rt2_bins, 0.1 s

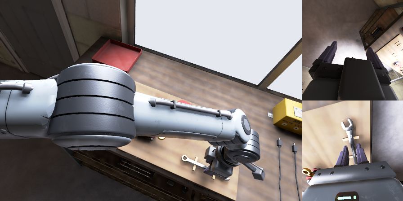R 48 -889 51, 0 0 -100, -90 43 0, 26. L 527 -7 349, 0 0 -100, 0 -100 0, 94. Camera -86 -631 632, 57 -10 -82, -5 -99 9

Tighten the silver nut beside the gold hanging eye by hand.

0 128 128 124 128 128 127 192 128 128 128 128 128 128 0
